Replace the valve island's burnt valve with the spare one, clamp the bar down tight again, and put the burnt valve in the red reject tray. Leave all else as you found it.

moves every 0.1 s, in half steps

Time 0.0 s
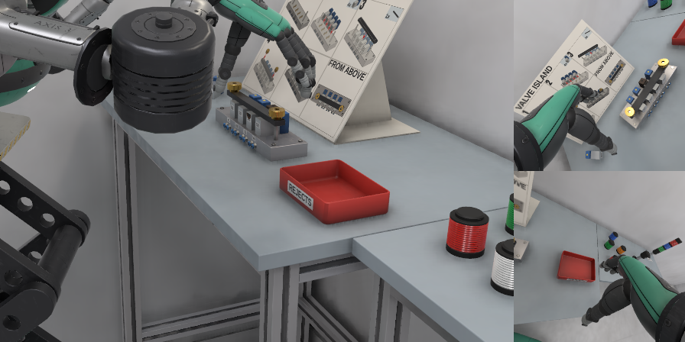C522 R501577508500600500600500500096t515488623i521606624m504606625r487607622l472604602e476551425 L485578619500600500400500500096t515512623i521394624m504394625r487393622l472396602e401586614

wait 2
Li501500500r500511501l500502501
Li502500500m501500500r500542494l502524507
Lm502500500r502564467l506554496
Li502500500r503553448l507562468
Lr502525453l504539454
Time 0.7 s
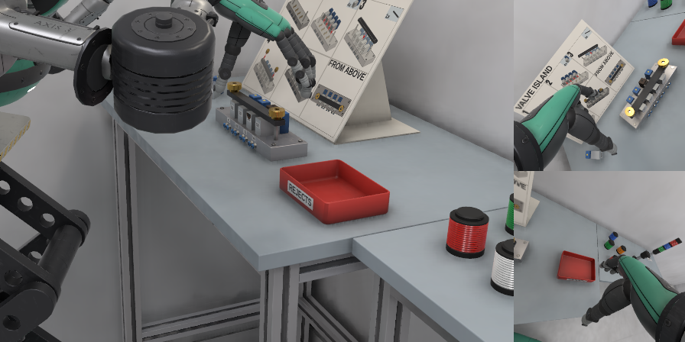C522 R501577508500600500600500500096t515488623i521606624m504606625r487607622l472604602e476551425 L485578619500600500400500500096t515512623i523395624m506394625r489456592l477449599e401586614

Ll501512464
Ll500500483
Li500502501r500500497l501500495
R498500491e497492487 L500502498500510500500t500494501i500509501m500506500l501500497
R497500477500498500500e491480467 L501506494500526500500t500489501i500514501m500512500l501500498
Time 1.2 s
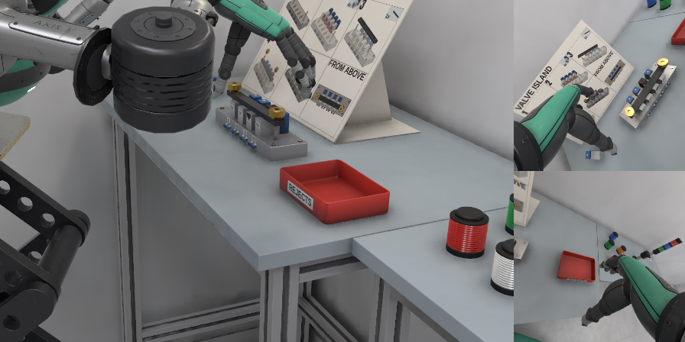C522 R501577507500600500600500501096t515488623i521606624m504606625r487607622l472604602e476551424 L485578619500600500400500502096t515511623i524398625m506395625r490460567l479461561e401586614

R496500464500496500500e486470454 L500510490500536500500t500489501i500512500m500512500
R495498460500496500500e483468449 L501510488500540500500t500488500i500510499m500512500
R495498460500496500500e480476452 L503510488500540500500t500487500i500511500m500512500
R496498462500496500500 L502510490500540500500t500487500i500512500m500512500
R496500462500496500500 L502512490500540500500t500488500i500506500m500511500
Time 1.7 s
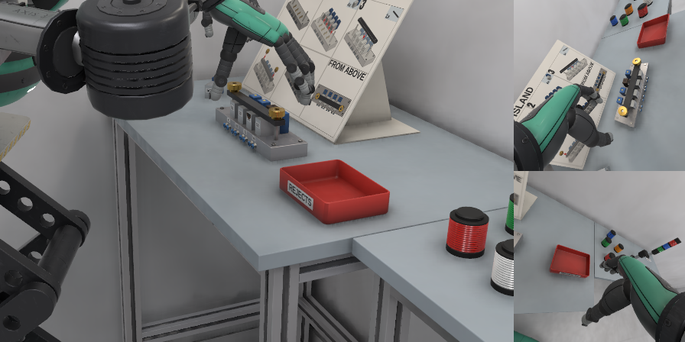C522 R500577497500600500600500504096t515488623i521606624m504606625r487607622l472604602e471545412 L486581617500600500407500536060t515491624i524418625m506415625r490460566l479461560e402585615

R496500462500496502500 L500510490500540500500t500496500i500505500m500505500
R494500462500496502500 L500510490498540500500t500497500i500502500m500504500e501482513
R494500462500496500500 L502510490498538500500t500498500i500503500e496472520
R496500462500496500500 L502510490500538500500t501486498i499507499m500507498r500499498l500499498e500474518
R496500462500496500500 L500512490500540500500t500498500i500502500m500502500r500499500l500499500e509480514
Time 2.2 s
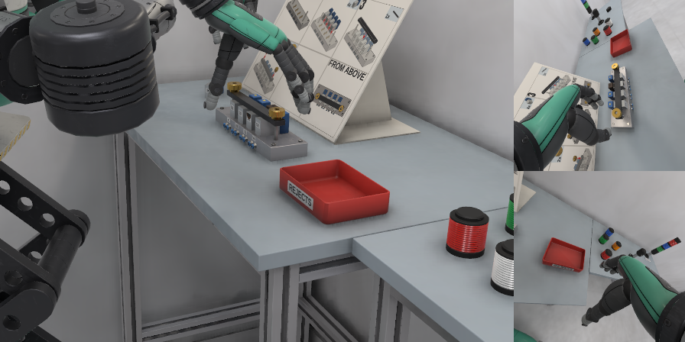C522 R499577487500600500600500508096t515488623i521606624m504606625r487607622l472604602e465545401 L486584614500600500426500567044t515483624i524424625m506423625r490460566l479461559e403580619

R496498464500496500500 L502510490500540500500t500501500i500498500m501499500l500500501
R496498464500496500500 L502510490500540500500r500500501l500501501
R496498462500496500500 L500510490500540500500e506466520
R495498460500496500500 L500510490500538500500e503460521
R494498462500496500500 L501510488500538500500
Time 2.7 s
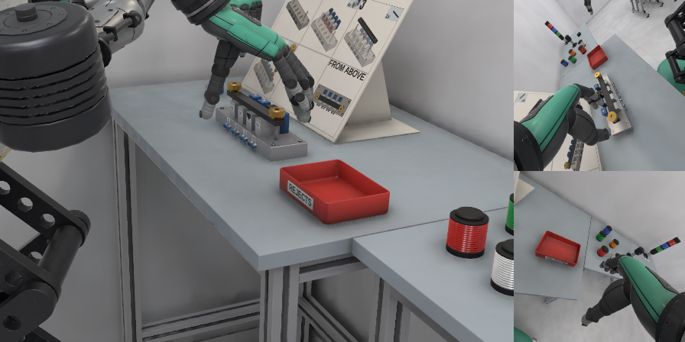C522 R498577478500600500599500512096t515488623i521606624m504606625r487607622l472604602e455545392 L487586611500600500455500589047t515484624i524422625m507422625r490460566l478461560e405573623

R496500462e461506471 L503510488498540500500
R496502462500496500500 L502512490500540500500
R496500462 L502510490500538500500e515456518
R496500462500496500500 L502510490500538500500e514446520
R494500462500496502500 L500510490500540500500e519450517
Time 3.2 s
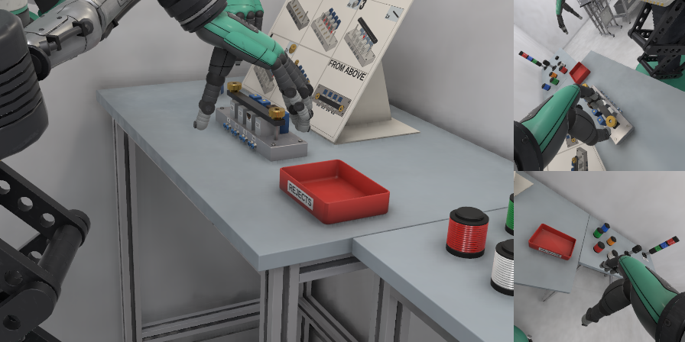C522 R497577468500600500599500515096t515488623i521606624m504606625r487607622l472604602e444545384 L487589609500600500489500599047t515484624i524422625m507422625r490460566l478461560e409563627

R494500462500496502500 L503510488500540500500
R496500462500496500500 L503512488500540500500
R498498471 L501506494500528500500
L498502498498514500500
hold
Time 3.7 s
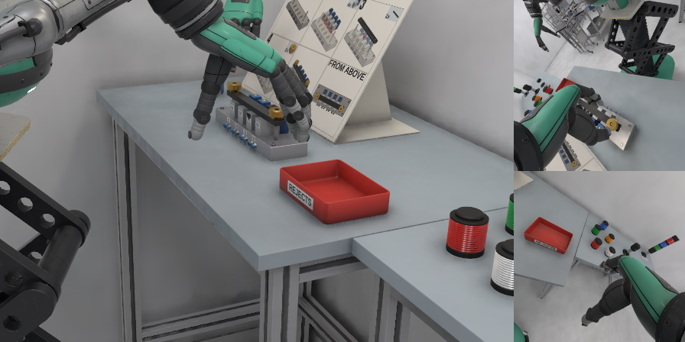C522 R496577460500600500598500518096t515488623i521606624m504606625r487607622l472604602e435543379 L488591606500600500517500599047t515484624i524422625m507422625r490460566l478461560e414555629

hold
R500500500 L502502500t500499500
L503512507t500497500i500501500m500501500
L506522512t501489499i500505500m499505499r500500498l501499499
L505530513t500498500i500501500m500501500r501500500l501500500
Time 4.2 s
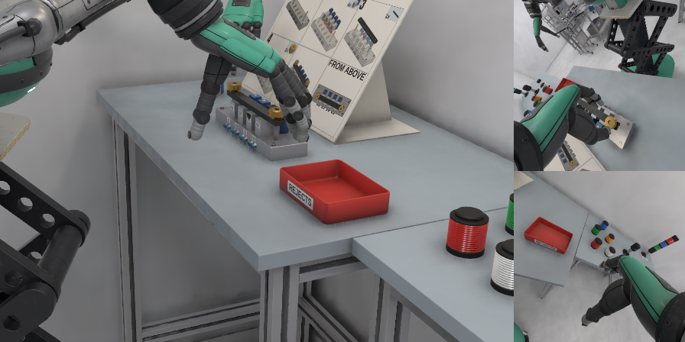C522 R496577460500600500598500517096t515488623i521606624m504606625r487607622l472604602e435543379 L488594608500600500517501598042t515480624i524423625m507423625r490460566l478461559e415556629

L504534509t500490498i500505499m500505499r500500499l501500499
L501534504t499505501i500499500m500500501r500500501l500500501
L500530500
L500522500i500498501
L498514500
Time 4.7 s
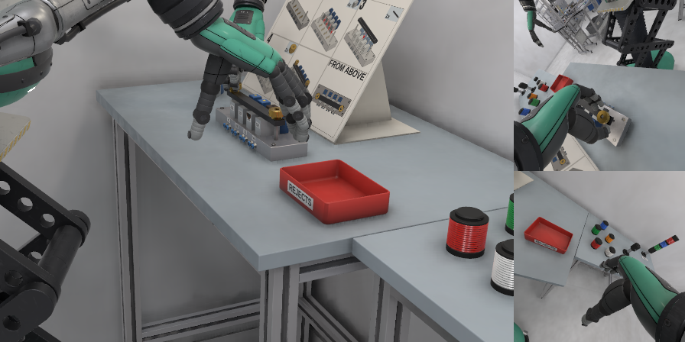C522 R496577460500600500598500517096t515488623i521606624m504606625r487607622l472604602e435543379 L489602609500600500517500598041t515481625i524424625m506425625r490460566l479461560e415559628

L498508500
L500502500
hold
hold
Lt500495500i500503500m500503500
Lt500493500i500506500m500505500
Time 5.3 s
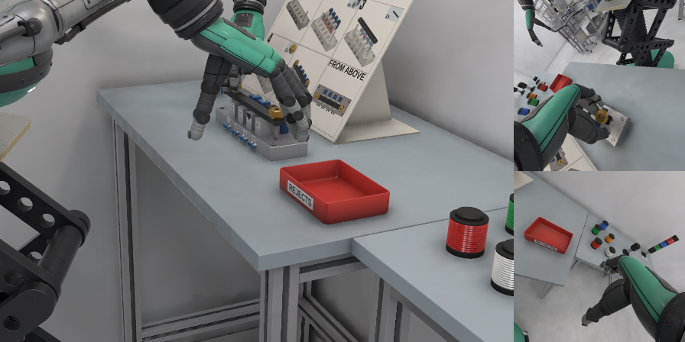C522 R496577460500600500598500517096t515488623i521606624m504606625r487607622l472604602e435543379 L489603609500600500517500599041t515481625i524425626m506426625r490460566l479461560e415560628

Lm500505500
Lt500494500i500506500m500505500
Lt500495500i500506500m500505500
Lt500495500i500506500m500505500
Lt500499500i500506500m500505500
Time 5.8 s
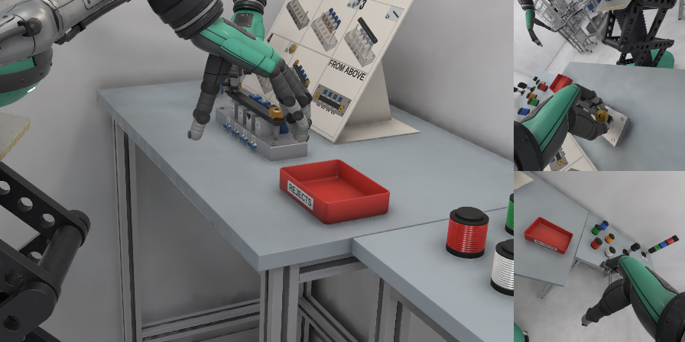C522 R496577460500600500598500517096t515488623i521606624m504606625r487607622l472604602e435543379 L489603609500600500517500599024t515473625i524434626m506434626r490460566l479461560e415560628

Lm500503500
Lt502484495i499508497m500507497r500500499l500500499
Lt504468487i498514494m499513493r500500497l501500497
Lt505457479i497520491m499519490
Lt505460480i497520492r500500497
Lr500500497l501500497
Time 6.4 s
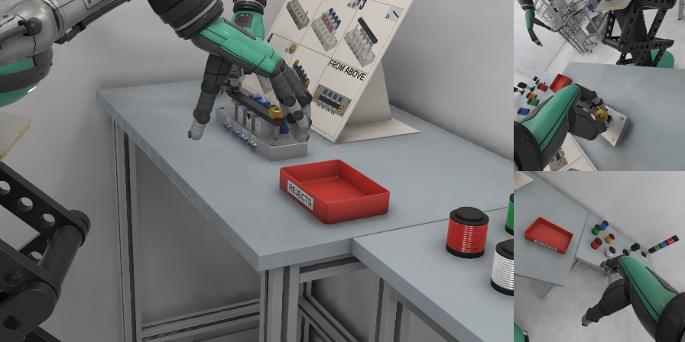C522 R496577460500600500598500517096t515488623i521606624m504606625r487607622l472604602e435544379 L489603609500600500517500599018t515470624i525437625m506436625r490460563l479461557e415560628

hold
Lr500500497
L498498498500496500500r500500497l500500498
L500498500500484500500
L500498500500470500500r500499497l500500498
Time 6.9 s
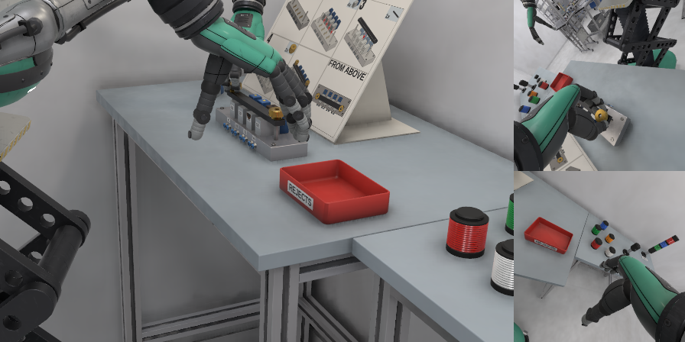C522 R496577460500600500598500517096t515488623i521606624m504606625r487607622l472604602e435543379 L489603609500600500513500599018t515469624i525437625m506435625r490460559l479461554e414559628

L500498500500462500500
L500498500500460500500
L498498500502460500500i495520492m499520491r499499499l500499499
L498498500502460500500
L500500500500462500500
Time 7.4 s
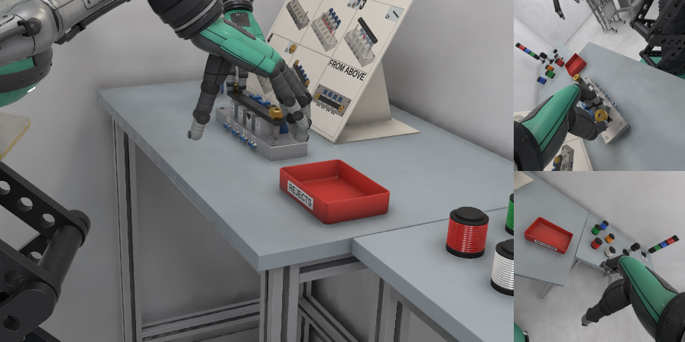C522 R496577460500600500598500517096t515488623i521606624m504606625r487607622l472604602e435543379 L488603609500600500477500597018t515469624i524436625m504436625r490459557l479460552e405565626

L500500500500462498500t505462481r500499499l500499499
L502498500500460498500
L502498500500460500500t504465484i498520493m502517492r500498499l500499499e470518489
L502498500500462500500t502471488i498517494m502514494
L500500500500462500500t502467485i497519493m501516493
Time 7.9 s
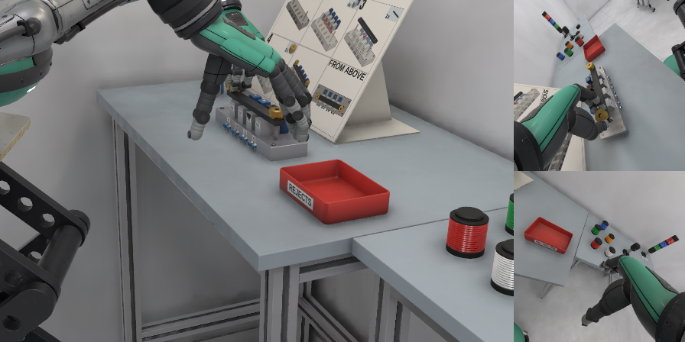C522 R496577460500600500598500517096t515488623i521606624m504606625r487607622l472604602e435543379 L488603609500600500445500584019t516469624i524436625m506435625r490457556l478459551e397572623

L500500500500462500500
L500500500502462500500i497519493
L500500502502460500500t503465484i497520492m500517492
L500500502500460500500t503463483i497521492m500518491
L502500502500462500500t503462481i496522491m499520490
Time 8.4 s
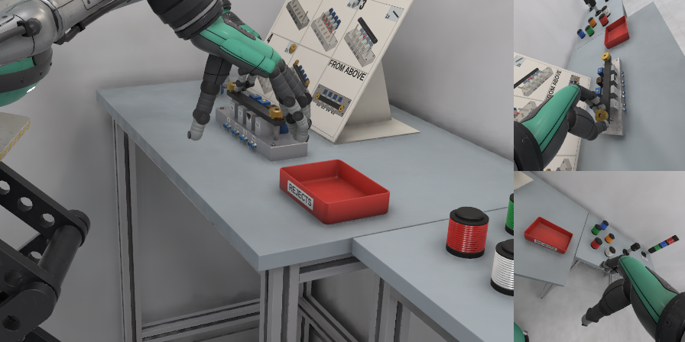C522 R496577460500600500598500517096t515488623i521606624m504606625r487607622l472604602e435543379 L488603609500600500419500559019t516469624i523436625m507435625r490457556l478459551e391577619

L500500502500462500500i497522491m498519491
L500500502500460500500
L502500502502460500500m500519491
L502500502502462500500
L502500502500462500500
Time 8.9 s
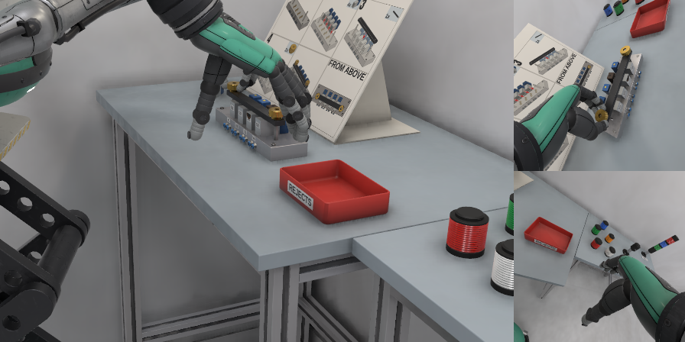C522 R496577460500600500598500517096t515488623i521606624m504606625r487607622l472604602e435543379 L488603609500600500404500528018t515469624i524436625m506435625r490457556l478459551e386580616

L502500502500462500500
L500500502500460500500
L499500504502460500500
L501500504502462500500
L501500504502462500500
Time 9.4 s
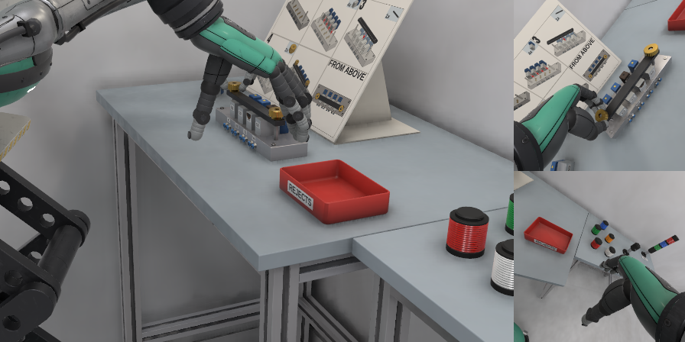C522 R496577460500600500598500517096t515488623i521606624m504606625r487607622l472604602e435543379 L488603608500600500400500493019t515469624i524436625m506436625r490457556l478458551e384582613

L501500504500460500500
L499500504500460500500e510498502
L499500504500460502500
L499500504502462502500
L499500504502462502500
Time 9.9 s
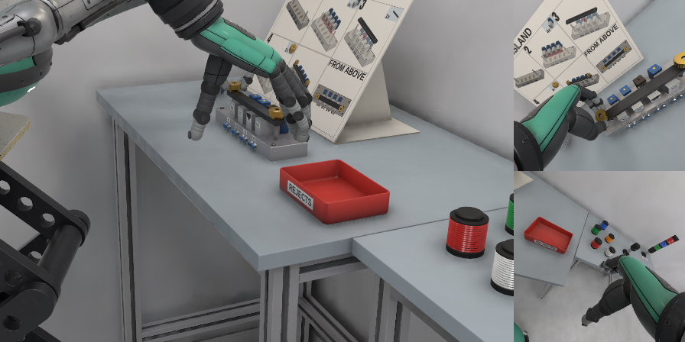C522 R496577460500600500598500517096t515488623i521606624m504606625r487607622l472604602e435543379 L489603608500600500409500458019t515469624i524437625m506436625r490457556l478458551e387583614

L499500504502460500500
L499500504500460500500
L499500504500460502500
L499500504500460502500
L499500504502460502500e536492514
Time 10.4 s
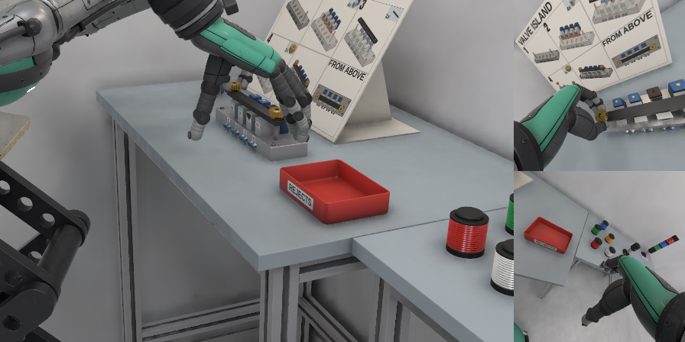C522 R496577460500600500598500517096t515488623i521606624m504606625r487607622l472604602e435543379 L489603608501600500430500429018t515469624i524437625m506436625r490457556l478458551e393583615

L499500504502462502500
L499500504502462502500
L497500503500460502500
L497500503500460502500
L499500504500460502500e542494505
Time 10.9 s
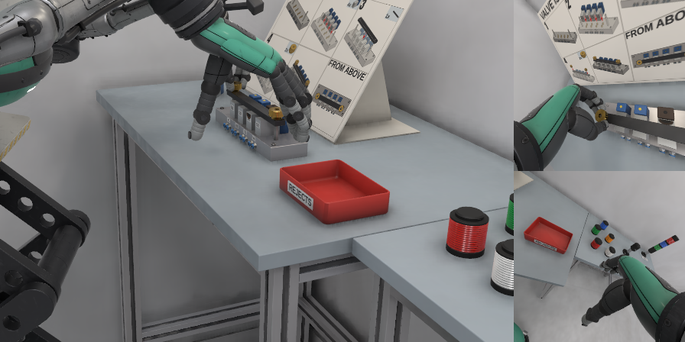C522 R496577460500600500598500517096t515488623i521606624m504606625r487607622l472604602e435543379 L489603608501600500458500409018t515470624i524437625m506436625r490457556l478458551e403583617

L500500502500462502500e542452532
L500500502500462502500e541404554
L498500502500462502500e544386553
L498500502500460502500e545396537
L498500502499464504500e542418522
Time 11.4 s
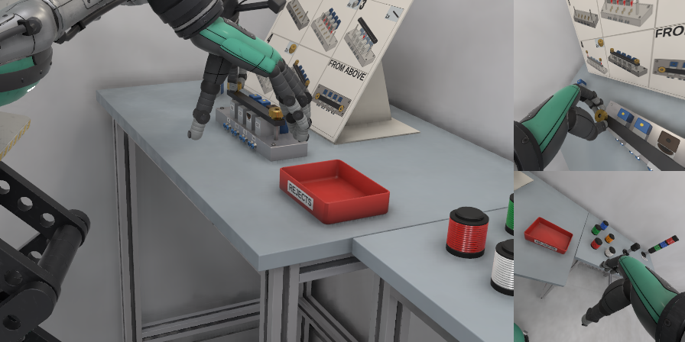C522 R496577460500600500598500517096t515488623i521606624m504606625r487607622l472604602e435543379 L489603608501600500492500400018t514469624i524437625m506435625r490457556l478458551e414563627

L497500503499468504500e536436512
L495500503500472502500e529448507
L495500503500474502500e526456504
L495500503500476502500e522464501
L495500503500476500500e518470500
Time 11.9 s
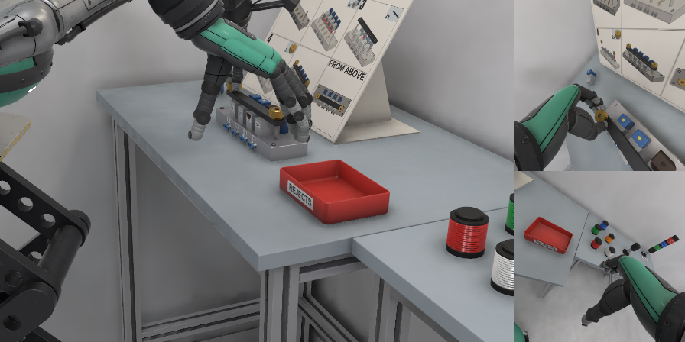C522 R496577460500600500598500517096t515488623i521606624m504606625r487607622l472604602e435543379 L489603608500600501517501402018t514469624i524437625m506435625r490457556l478458551e422550629

L496500501500474500500e521470498
L496500501498472502500e523470497
L495500503498472502500e519474496
L495500503500468502500e522476495
L495500503500466502500e524474493
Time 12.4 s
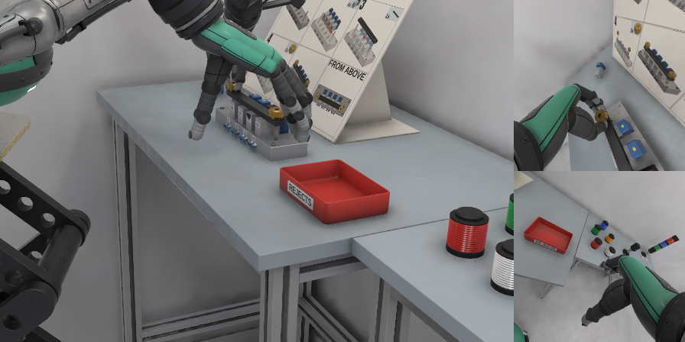C522 R496577460500600500598500517096t515488623i521606624m504606625r487607622l472604602e435543379 L489603609501600500542500409018t514470624i524437625m506435625r490457556l478458551e428543628

L495500503500478502500
hold
hold
L496500501t504471489i497515495m500514494
Lt501491498i499504499m500504499
Lt500501500i500499500m500499500
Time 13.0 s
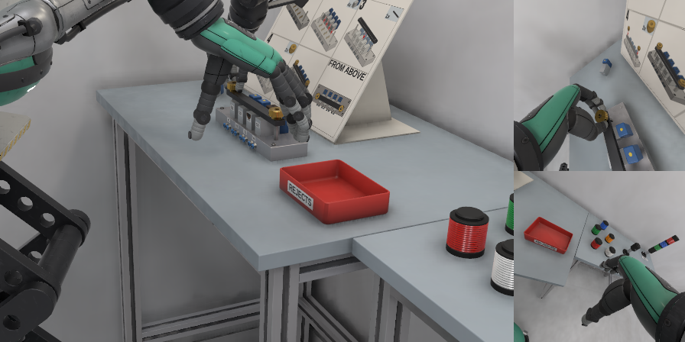C522 R496577460500600500598500517096t515488623i521606624m504606625r487607622l472604602e435543379 L489603609500600500551500414020t514471624i524437625m506436625r490457556l478458551e430541627

Lt500501500i500499500
Lt500501499i500498500m500498500
Lt500501499i500498500m500497500
Lt500505499i500493500m500493500r500501502l500501501
Lt500506500i500493500r500502504l500501503
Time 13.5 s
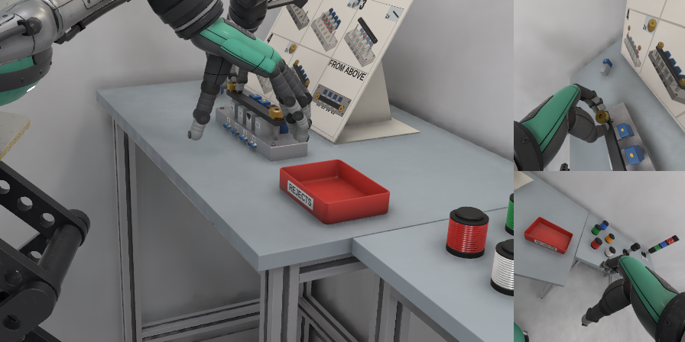C522 R496577460500600500598500517096t515488623i521606624m504606625r487607622l472604602e435543379 L489603609500600500551500414028t514475624i524433625m506432625r490457556l478459551e430541627

Lm500497500r500504505l501502506
Lt501502500i499498500m500499500r500502506
L500500500500508500500t501499500r500500504l501501502
L500500500500538500500r500499503l500500502
L498500500500568500500r500500502
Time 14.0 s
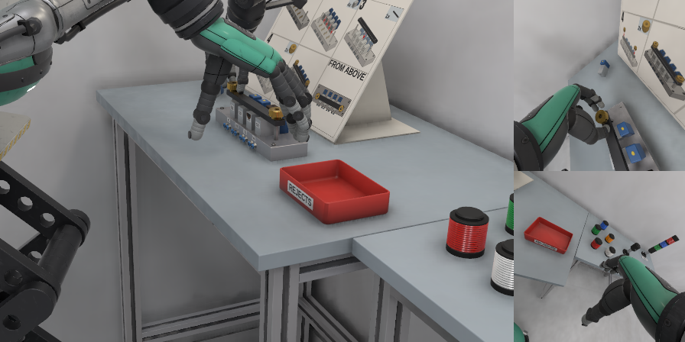C522 R496577460500600500598500517096t515488623i521606624m504606625r487607622l472604602e435543379 L489603609500600500541500409036t515479624i524428625m506428625r490459563l479461556e428541628

L498498500500582500500r500500502l500500503
L498498500500586500500r500500502
L498498500500586500500
L498500500500586498500
L498500500500586498500e405502503
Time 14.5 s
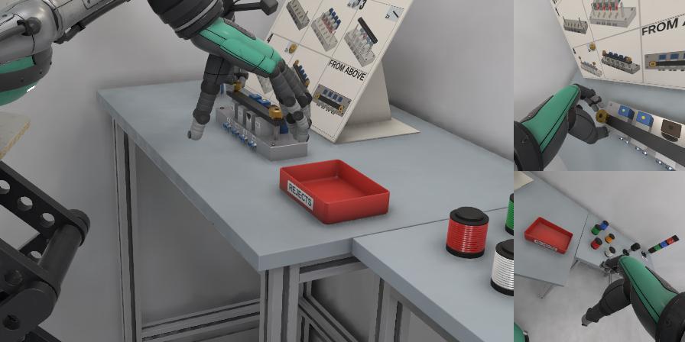C522 R496577460500600500598500517096t515488623i521606624m504606625r487607622l472604602e435543379 L489603609499600500466500406035t515478624i523428625m506428625r490460566l478461559e409541631

L498500500500586500500
L500500502498586500500e404506491
L500498502498586498500
L500498502498586498500
L498500502498586500500
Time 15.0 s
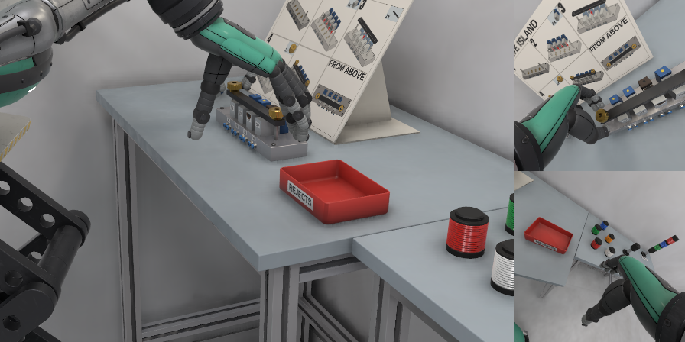C522 R496577460500600500598500517096t515488623i521606624m504606625r487607622l472604602e435544379 L488603609499600501409500458035t515478624i523428625m506428625r490460566l478461559e387541628

L500500502498584500500e463492490
L502498502498584500500
L502498502496584499500e500502500
L502498502496582499500
L504498501498582500500
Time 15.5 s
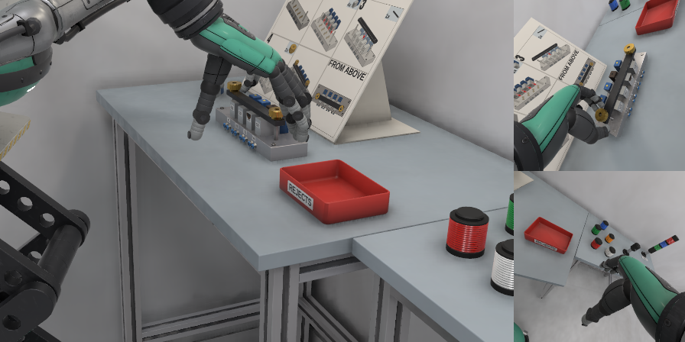C522 R496577460500600500598500517096t515488623i521606624m504606625r487607622l472604602e435543379 L488603609500600501405499532035t515478624i523428625m506428625r490460566l478461559e384540627

L502500500498586500500
L502500500498586500500
L502498500498586500500
L502498500500586500500
L500498500500586500500
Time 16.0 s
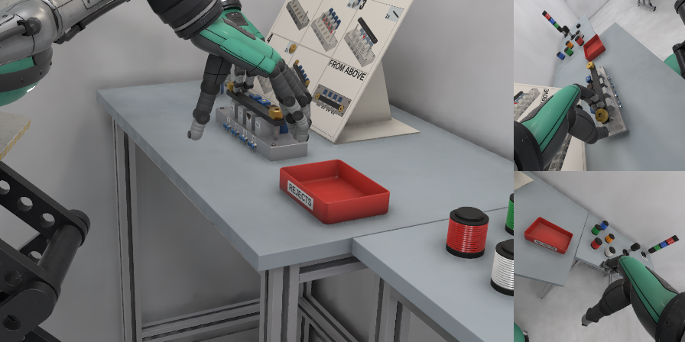C522 R496577460500600500598500517096t515488623i521606624m504606625r487607622l472604602e435543379 L489603609501600500454500589035t515478624i523428625m506428625r490460566l478461559e398542630

L500500500500586502500
L502500500500586502500
L502500500500586502500
L500500500502586500500
L500500498502588500500
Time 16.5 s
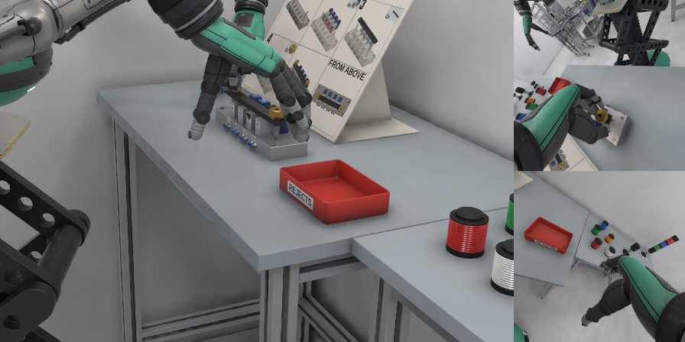C522 R496577460500600500598500517096t515488623i521606624m504606625r487607622l472604602e435543379 L489603609501600499530500595035t515478624i523428625m506428625r490460566l478461559e418541630

L500500498502582500500e565494486
L500500500502552502500
hold
hold
hold
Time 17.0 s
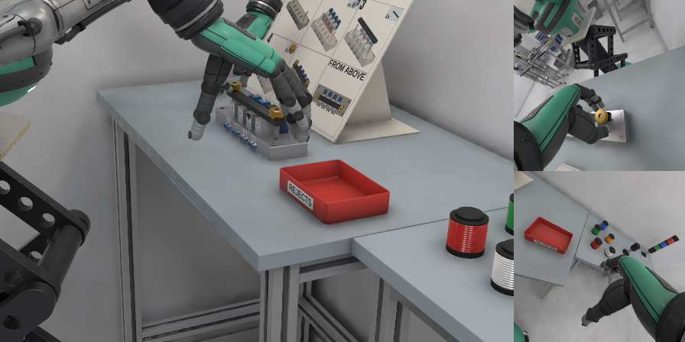C522 R496577460500600500598500517096t515488623i521606624m504606625r487607622l472604602e435543379 L489603609500600500564500577035t515478624i523428625m506428625r490460566l478461559e427540628

Lt500498500i500502500m500502500
Lt500496500i500504500m500504500
Li500504500m500504500
Li500504500m500504500
Lt500497500i500504500m500504500
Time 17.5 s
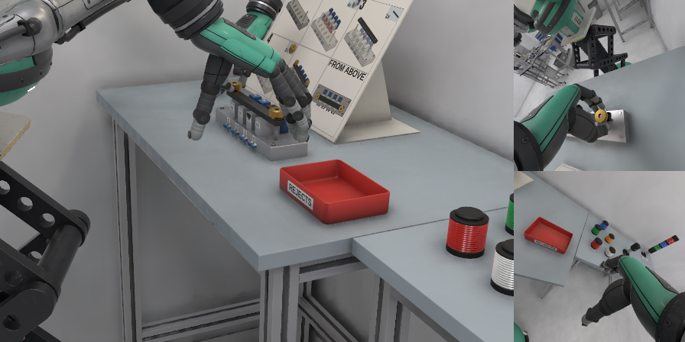C522 R496577460500600500598500517096t515488623i521606624m504606625r487607622l472604602e435543379 L489603609500600500564500577028t515475624i523432625m506432625r490460566l478461559e427541628

Li500504500m500504500
Lt500497500i500505500m500505500
Lt500497500i500499500m500499500
Lt500494499i500503499m500503499
Lt502479493i498511496m500510495r500500498l501500498
Lt504466485i497519493m499518491r500500497
Lt504463482i497521492m499520490l501500497
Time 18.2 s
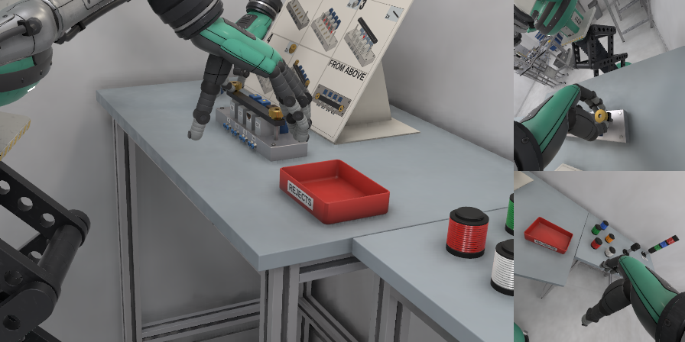C522 R496577460500600500598500517096t515488623i521606624m504606625r487607622l472604602e435543379 L489603609500600500564500577020t515470623i523436625m506435625r490460564l479461558e427541628

L500498500500498500500m499520491r500500497
L500498498500478500500t504464483r500500497l501500498
L500498498500456500500l500500498
L500498500500444498500r500500497l500500498
L500498500500442498500
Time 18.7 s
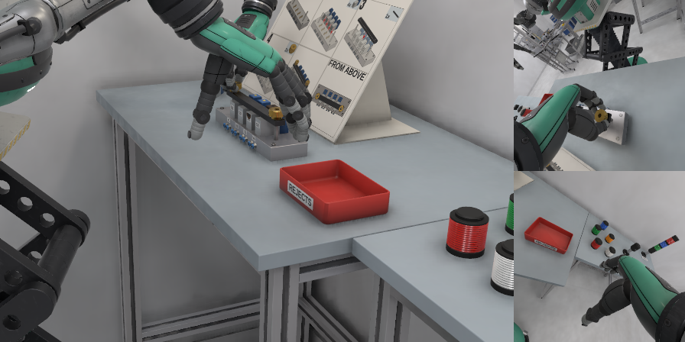C522 R496577460500600500598500517096t515488623i521606624m504606625r487607622l472604602e435543379 L489603609500600500542500591018t516469623i524436625m504436625r490460560l479461555e422541629

L500498500500442500500r500499497l500499498
L500498500500442500500
L500498500500442498500
L500498500500442498500t502464483i497520492r499499498l500499498
L500498502498442500500
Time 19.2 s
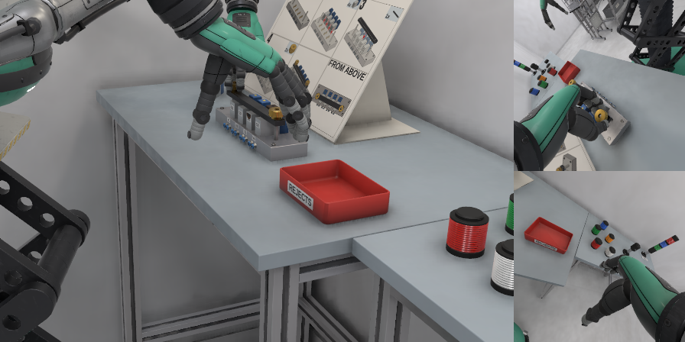C522 R496577460500600500598500517096t515488623i521606624m504606625r487607622l472604602e435543379 L488603609500600501490499600018t516469624i524437625m504436625r490459557l479460552e409541631

L502498502498442500500e447506500
L502498500500444498500r500498499l500499499
L502498500500444498500
L502498502500442500500e450502495
L502498502500442500500
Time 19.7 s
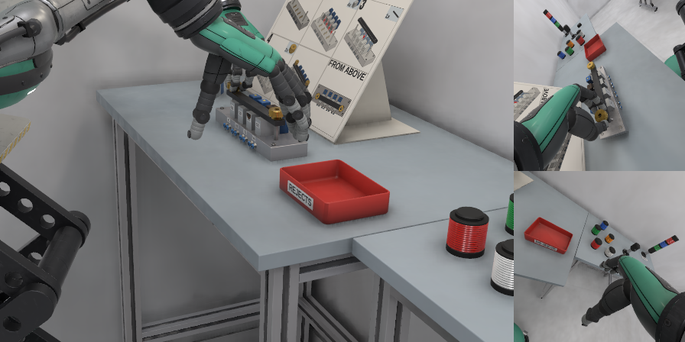C522 R496577460500600500598500517096t515488623i521606624m504606625r487607622l472604602e435544379 L488603609499600500442500581018t516469624i525437625m504436625r490457556l478458550e395542630

L502498502500442498500
L502498502502442498500
L502498502502442498500e461496491
L502498502500442500500
L501498504500442500500
